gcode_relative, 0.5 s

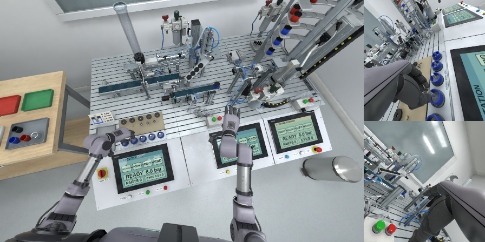R 523 -217 210, 56 -21 -80, 82 -2 57, 96, tips 15 -12 123, 26 105 124, 5 106 125, -16 106 122, -40 102 103. L 369 356 80, 3 -2 -100, -75 66 -3, 13, tips 15 -32 124, 22 -60 125, 5 -60 125, -12 -42 58, -28 -40 53. Base. Camera 216 6 886, 36 4 -93, 11 -99 0

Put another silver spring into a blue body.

T2 G91 G1 X-0.9 Y-0.5 Z-2.6 A0.0 B0.0 C0.0 S0.0
T2 M100 (ring) -0.1 0.0 1.1
